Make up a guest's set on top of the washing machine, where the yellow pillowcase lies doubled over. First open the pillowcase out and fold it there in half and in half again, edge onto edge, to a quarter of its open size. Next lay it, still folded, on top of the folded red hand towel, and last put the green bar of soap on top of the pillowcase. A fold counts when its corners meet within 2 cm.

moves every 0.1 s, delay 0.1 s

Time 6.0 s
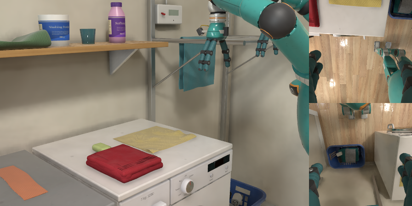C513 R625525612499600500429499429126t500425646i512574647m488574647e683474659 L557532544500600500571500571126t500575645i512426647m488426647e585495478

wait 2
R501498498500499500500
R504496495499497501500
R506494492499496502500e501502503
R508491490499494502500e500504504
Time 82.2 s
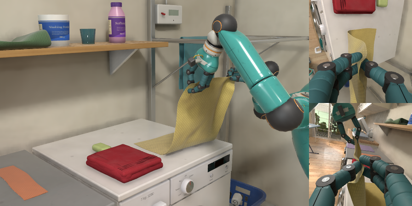C513 R576544559419504442443471577000t500494646i512506647m488507648e635597642 L535546520465583544449444565000t500506647i512495647m488495648e590556462

R507495494504499504500 L505495494
hold
L500500500500500500500
hold
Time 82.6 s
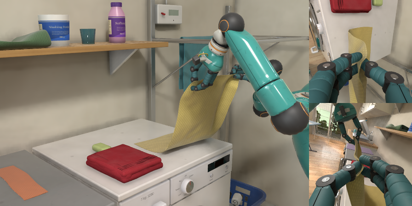C513 R578543557419504441444466575000t500494646i512506647m488507648e634595642 L536545519464581547451441564000t500506647i512495647m488495648e592557461

hold
hold
hold
hold
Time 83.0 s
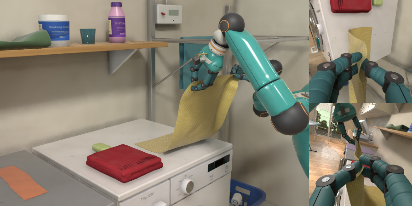C513 R578543557419504441444466575000t500494646i512506647m488507648e634595642 L536545519464580547451441564000t500506647i512495647m488495648e592557461

hold
hold
hold
hold
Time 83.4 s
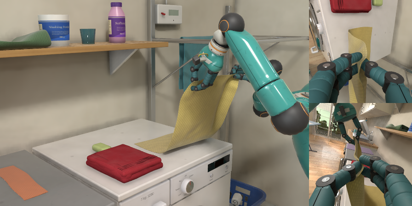C513 R578543557419504441444466575000t500494646i512506647m488507648e634595642 L536545519464580547451441564000t500506647i512495647m488495648e592557461

R500501500 L499502500499500500500
R499508501497500497500 L499509501496499497500
R499516502494501494500 L499517501493498494500
R498519503493502493500 L499520501491498493500
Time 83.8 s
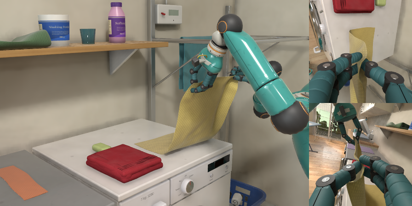C513 R577546558419505441443472577000t500494646i512506647m488507648e635599641 L536549519467584542448447566000t500506647i512495647m488495648e592556461

R496518503493502493500 L498520502490498493500
R495517505492502492500 L496519504490498492500
R493516507492502492500 L494517506489498491500
R491515509492502493500e507513500 L491515509489498491500
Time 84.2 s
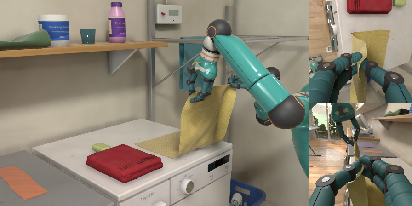C513 R575554559418508443443488581000t500494646i512506647m488507648e638606638 L535557520477593528440464572000t500506647i512495647m488495648e588552464

R489513511492502493500 L487514513490499492500
R487512513493502493500 L485512515491500493500
R485511515493503494500 L484510515493500495500
R483510517494503495500 L483508517495499496500
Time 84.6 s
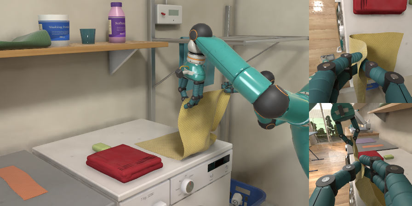C513 R569559565417510445445502584000t500494646i512506647m488507648e641611638 L529563526487598515437480575000t500506647i512495647m488496648e580548472

R484508517494503496500 L484507518495500496500
R490505511 L489504511497500498500
R496502504499501499500 L496501504
hold
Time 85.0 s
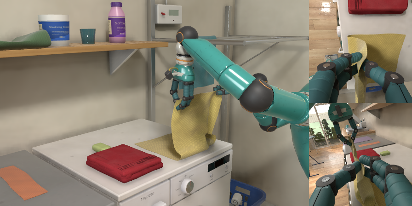C513 R564562570416510447448509585000t500494646i512506647m488507648e642613639 L524565531491599511436486575000t500506647i512495647m488496648e574546478

hold
hold
hold
hold
hold
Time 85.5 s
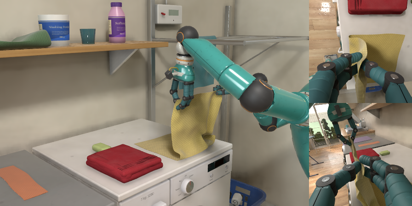C513 R564562569416511447448509585000t500494646i512506647m488507648e642613639 L524565531491599511436485575000t500506647i512495647m488496648e574546478

hold
hold
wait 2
R495507506498501498500 L494507506499500500500
R489515513495502496500 L487513512499500499500e490503511
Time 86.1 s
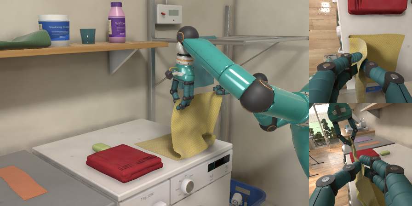C513 R564563570416511447448510585000t500494646i512506647m488507648e642614639 L523566532491599511436486575000t500506647i512495647m488496648e574546479

R485518516494503495500e507509504 L485515515499500499500
R485518515495503495500 L485515515499500499500
R487517514495503495500 L486515514498500499500
R487519515495503495500 L486515514
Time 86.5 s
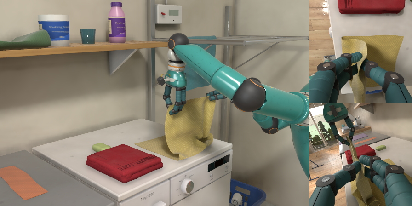C513 R557571577414513450453521586000t500494646i512506647m488507648e645617640 L517572538493599509436489576000t500506647i512495647m488496648e569547485

R487519515495503495500 L485516515499500499500
R487518515494504495500 L486516514499500499500
R487518514494504495500 L486516515499500499500
R487518514493504495500 L486516514499500499500
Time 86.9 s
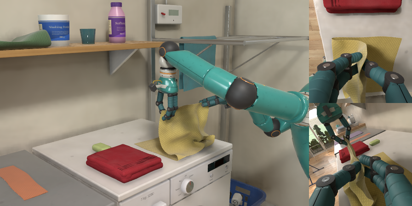C513 R551579583413516453460532586000t500494646i512506647m488507648e648621639 L511579544495600507436491576000t500506647i512495647m488496648e565546491

R487518514493504494500 L486517514498500499500
R487518514493504494500e503503500 L486517514
R487518514492504494500 L486516515499500500500
R487518515492504494500 L487517515499500499500
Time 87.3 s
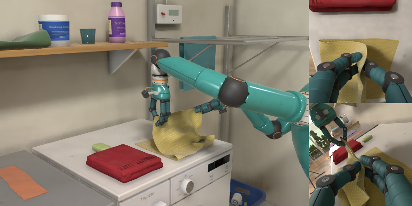C513 R545587589412519457468544584000t500494646i512506647m488507648e649623638 L505587550496600505436494576000t500506647i512495647m488496648e561547498

R487518514492504493500 L487517515498500499500e494498520
R487518514493504494500 L486517514e493497521
R488518514493504494500 L487516514499500500500e494497521
R489518513493503494500 L489517513498500499500
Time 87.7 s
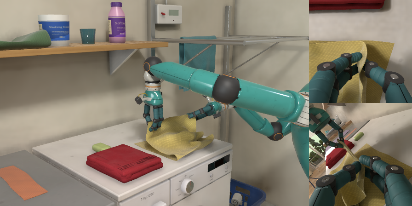C513 R539595595412523459478556580000t500494646i512506647m488507648e650624637 L499594556498600503435497576000t500506647i512495647m488496648e558546508

R493511508495502496500 L492510508
L497504503
hold
hold
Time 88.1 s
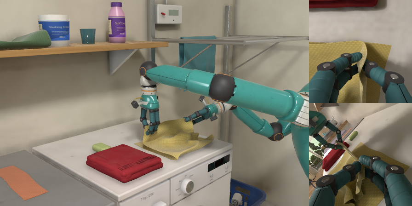C513 R538598597412524460481560577000t500494646i512506647m488507648e650624636 L497597558498600502435498576000t500506647i512495647m488496648e557546512

hold
hold
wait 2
R506483494505498504500 L507486492502500501500
R513466488510495508500 L514471485504500503500
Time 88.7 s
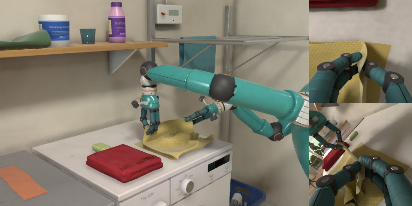C513 R538595596412523459479558579000t500494646i512506647m488507648e649624636 L498595557498600502436497576000t500506647i512495647m488496648e557546509

R517460483513493510500 L518465480505500504500
R517462483512493510500e492485512 L519466481505500503500
R517464483511494509500 L518467481505500503500
R519464482511494509500 L519467480505500504500
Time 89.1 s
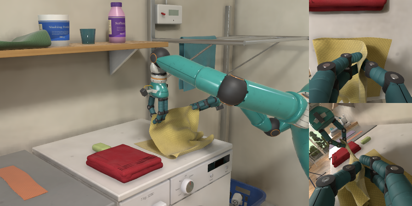C513 R546578589413518455464539585000t500494646i512506647m488507648e646618641 L506580550492599510436487576000t500506647i512495647m488496648e563546495

R521464480511494509500 L520466478506500504500
R522463479510494510500 L521466477507500505500
R522463478510495510500 L521466477507501505500
R522466477510495509500e489479504 L522467477507501505500
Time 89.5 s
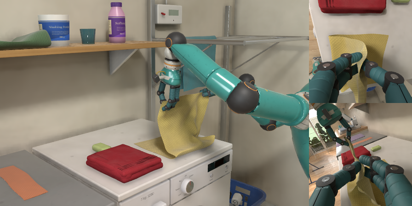C513 R555562580414513450453519586000t500494646i512506647m488507648e641611642 L515565541483597520438474574000t500506647i512495647m488496648e568550484

R523469476510495510500 L522469477507500505500
R523473477510495510500 L522473476507500506500e512509482
R523477477509495509500 L522478476508501506500e516507479
R523481478509495509500 L522481476509502506500e519508477
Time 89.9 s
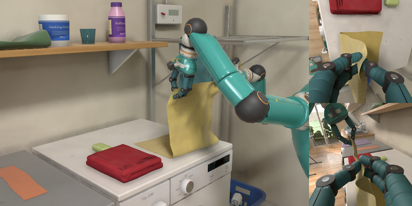C513 R565550570416509446445500584000t500494646i512506647m488507648e637603642 L524553531475592531442460571000t500506647i512495647m488496648e573555476

R522483478508495509500 L522483477509502507500e522508476
R521486478508495509500 L521486478509502507500e525509475
R519490480508496508500 L520490479509502507500e528509475
R516495484507496507500 L517495482509502506500e528511477
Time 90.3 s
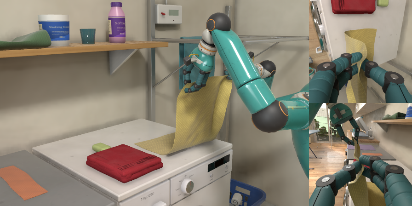C513 R574544560419505441441482579000t500494646i512506647m488507648e635598641 L533546522466583543449445566000t500505647i512495647m488496648e584559466

R512504488503496504500 L514505485506501504500e529511479
R509512491499497500500 L512514488504500503500e531510480
R508520492497497498500 L510523489503500502500e535511480
R508524493496497498500 L509528490503500502500e533516483
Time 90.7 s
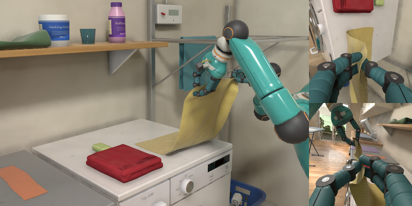C513 R579548555422504437438480576000t500494646i512506647m488507648e636602640 L539552516462578549452438562000t500505647i512495647m488496648e598564457

R506524494497498498500 L507528491503500502500e526521488
R505521495497498497500 L506526492503501501500
R505519495497498497500 L506524493502501501500
R504519495497498498500 L505522494502500501500
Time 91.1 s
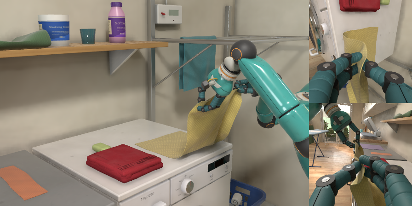C513 R581558553424504435435486575000t500494646i512506647m488507648e641611639 L542563513460575552455434560000t500505647i512495647m488496648e608574453

R504517496497498498500 L504521494
R504516497498498498500 L504520495501500501500
R502510498 L502512497
R501504499 L501504499
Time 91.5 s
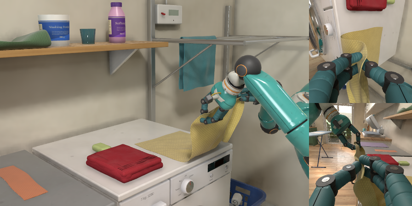C513 R583565551426503433433489574000t500494646i512506647m488507648e644616639 L544570511459574554455432559000t500505647i512495647m488496648e613581452

hold
hold
hold
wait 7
R500499501499500499500 L498499501499500499500
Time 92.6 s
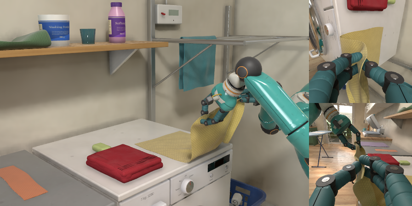C513 R583565551426504433433489574000t500494646i512506647m488507648e644616639 L544571511459574553455433559000t500505647i512495647m488496648e613581452

R495493506496502496500 L493492506494499496500
R490488511492504492500e495495496 L488485512489498492500
R488487514491504491500e494494495 L485484516487498489500
R488489515491504491500e496496494 L484486518486499489500
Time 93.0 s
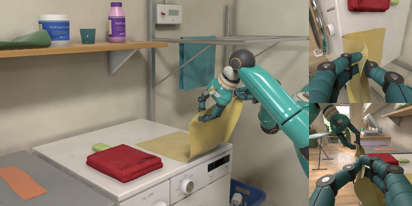C513 R580561554424505435435500576000t500494646i512506647m488507648e642615637 L540567514465583544449444565000t500505647i512495647m488496648e603566455

R487492515491505491500 L483490518486499490500
R487495514491505491500 L483494518487498491500
R486499515492505492500 L482497519490498492500
R485501516493505494500 L480499520492499494500
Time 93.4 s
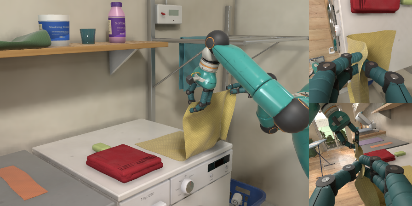C513 R574558560420507440442519579000t500494646i512506647m488507648e642614634 L533564521479594526440466573000t500506647i512495647m488496648e588552465

R484503516493505494500 L480501520493499495500
R485504517493504494500 L480502520494499495500
R485506516494504494500e501501501 L481503519494499495500
R485506516494505494500e501501501 L482504519494499496500
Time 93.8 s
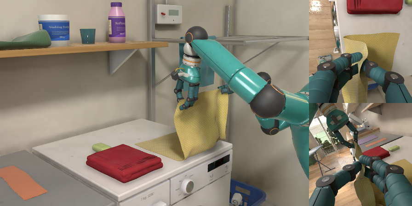C513 R567560567417509444450532580000t500494646i512506647m488507648e642616633 L525564530487598517437479575000t500506647i512495647m488496648e576547476

R486508516494504495500 L483506518495500497500
R487511515495503495500 L484508516497500498500
R486514514496503496500 L486512514498500499500
R487516514496503496500 L486515514498500499500
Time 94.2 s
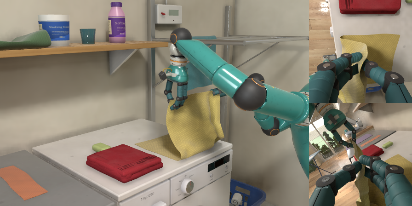C513 R560564574415512448457542580000t500494646i512506647m488507648e644618633 L518567537492599511436486576000t500506647i512495647m488496648e569546485

R487519514496502496500 L487518514498500499500
R488521514496502496500 L488520513498500498500
R488523514496503496500 L488522512498500498500
R489523512496503496500e507508503 L490522510498500499500
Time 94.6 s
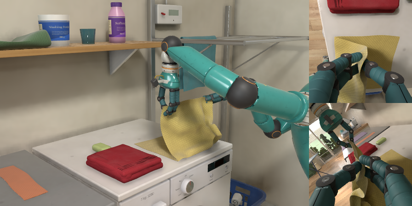C513 R554573580414514450463550578000t500494646i512506647m488507648e647622633 L512575543495600508436491576000t500506647i512495647m488496648e565546491

R493515507e504504504 L494514506
Re501501501 L498505502
hold
hold
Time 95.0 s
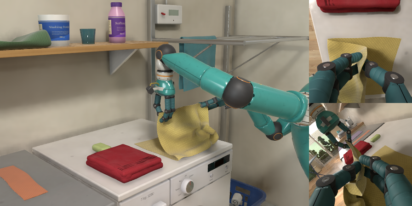C513 R552578582414515452466553578000t500494646i512506647m488507648e648623634 L510580545495600506436492576000t500506647i512495647m488496648e564546492

hold
hold
hold
hold
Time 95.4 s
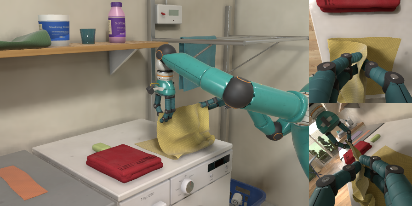C513 R552578582414515452466553578000t500494646i512506647m488507648e648623634 L510580545495600506436492576000t500506647i512495647m488496648e564546492

hold
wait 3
R496498506504500502500 L496501504499500499500
R491496510508500504500 L493502508
R489495512509500505500 L492503510
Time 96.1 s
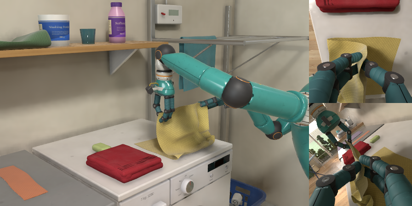C513 R550577584413516453464547581000t500494646i512506647m488507648e647621637 L509581547496600506436493576000t500506647i512495647m488496648e563546495

R489495512509500506500 L493503509
R489495512509500506500 L493503509499500500500
R490496511508500505500 L493502508
R494498507505500503500 L496501505
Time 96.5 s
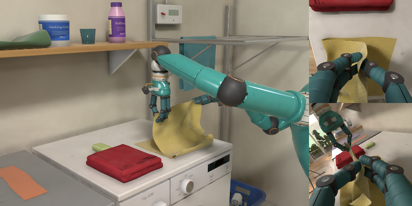C513 R545575589412514455461533586000t500494646i512506647m488507648e645617642 L505582550496600505436494576000t500506647i512495647m488496648e561547499

hold
L500500500
hold
hold
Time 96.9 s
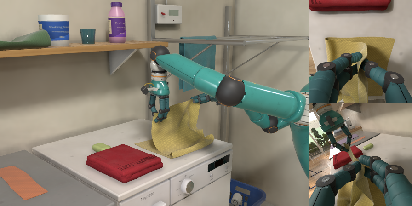C513 R544575590412514455461531587000t500494646i512506647m488507648e645616642 L505582551496600505436494576000t500506647i512495647m488496648e560547500

hold
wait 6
R500500500499500500500
R500503501494501497500 L500503499
R500507501489502493500 L500505499
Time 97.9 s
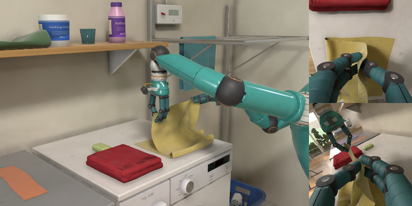C513 R544576590412514455462535586000t500494646i512506647m488507648e645617641 L505582551496600505436494576000t500506647i512495647m488496648e560547500

R500508501487503491500 L500505500
R500508502487503491500e501505490 L500505500499500499500
R500508501487503491500e501505491 L500506499
R499508501487503491500 L500506499
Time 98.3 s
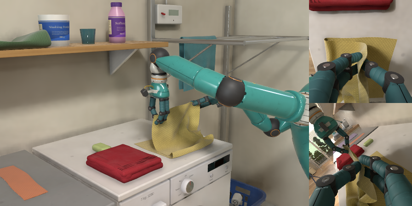C513 R544579590412518455472556578000t500494646i512506647m488507648e646620636 L505585551497600504436495576000t500506647i512495647m488496648e560547499

R499508501487503491500 L500505499
R500509502487503491500 L500505500
R500509502487504491500 L500505500
R500508501487504491500e501502496 L500505499
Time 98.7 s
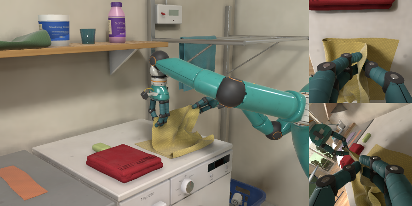C513 R544583591413521456484573567000t500494646i512506647m488507648e647622631 L506587551497600504436495576000t500506647i512495647m488496648e561547499

R500507500487503491500e501500504 L500506499
R500508502488503491500e501500501 L500505499
R500505501492501495500 L500503499499500499500
hold
